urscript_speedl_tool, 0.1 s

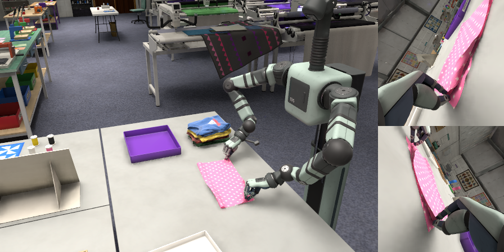R 173 874 1422, -39 91 -12, -63 -36 -69, 0, tips 12 35 104, 14 43 105, 5 38 52, -8 36 46. L 225 876 1102, -39 91 -12, 91 36 -20, 0, tips 13 -33 104, 15 -44 104, 6 -38 53, -8 -36 47. Base. Camera 893, -1 44 90, 100 3 0

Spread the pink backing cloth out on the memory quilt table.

speedl(in_tool([0.005, -0.008, -0.006, 0.12, 0.06, 0.00]), a=5) # right
rq_move(255) # right
set_thumb([-0.003, -0.040, 0.015]) # right
set_index([0.000, 0.047, 0.022]) # right
set_middle([0.000, -0.005, 0.027]) # right
set_ring([0.000, -0.005, 0.026]) # right
speedl(in_tool([0.000, 0.000, 0.000, -0.12, 0.07, 0.00]), a=5) # left
rq_move(255) # left
set_thumb([-0.007, 0.038, 0.021]) # left
set_index([-0.010, -0.046, 0.019]) # left
set_middle([0.000, 0.000, 0.015]) # left
set_ring([0.000, -0.003, 0.018]) # left
set_base([0.000, 0.000, 0.00])
